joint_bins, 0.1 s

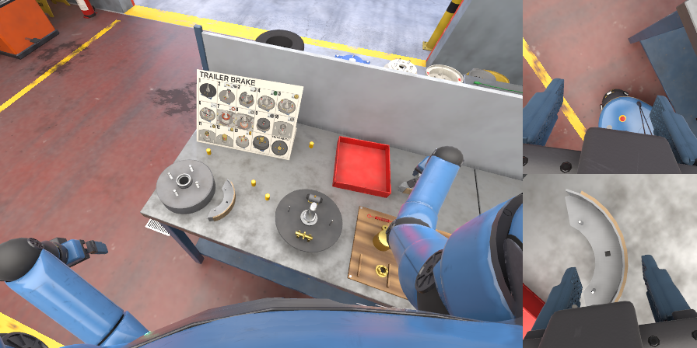R joints 49 29 62 -6 -67 15, 469 -693 65, 19 -37 -91, -89 -46 0, 66. L joints 43 -6 130 7 -109 -20, 345 431 167, 26 10 -96, 34 -94 0, 94. Torso joints 806. Base. Camera 99 -12 848, 53 -9 -84, -17 -99 0

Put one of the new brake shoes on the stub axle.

129 131 117 128 136 128 179 128 128 128 128 128 128 255 128 128 128 128
